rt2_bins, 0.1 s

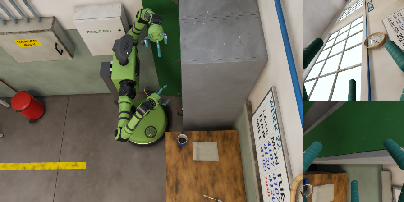R 336 -266 610, 51 70 -50, 30 41 86, 102. L 329 -195 998, 9 -98 17, 10 -17 -98, 102. Camera 445 -985 2159, -11 39 -91, 99 1 -12

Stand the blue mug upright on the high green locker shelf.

0 130 113 116 131 126 124 0 128 128 128 128 128 128 0
